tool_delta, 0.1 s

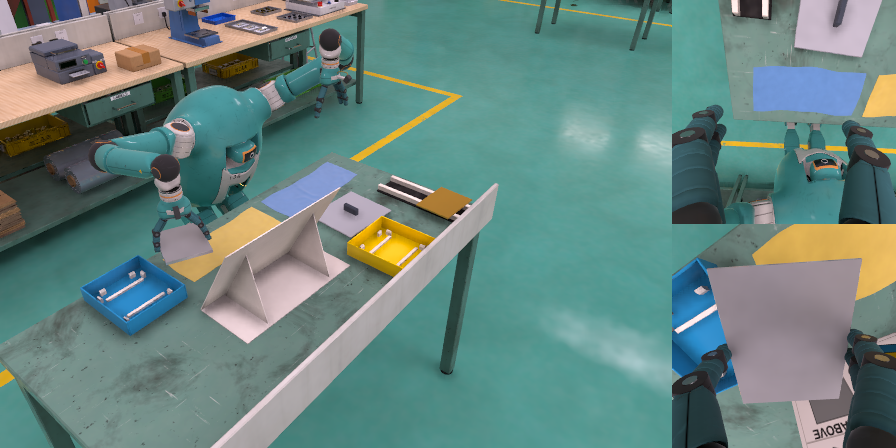R -440 912 1230, 0 100 0, 89 0 45, 124, tips 0 -66 146, 12 75 146, -12 75 146. L -19 749 1802, 0 100 0, -61 0 -79, 126, tips 0 75 145, 12 -74 147, -12 -74 147. Base. Camera 1052, 0 57 82, 100 0 0

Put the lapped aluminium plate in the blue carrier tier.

R492447505501500483485t500537501i500469507m500478506 L500500500
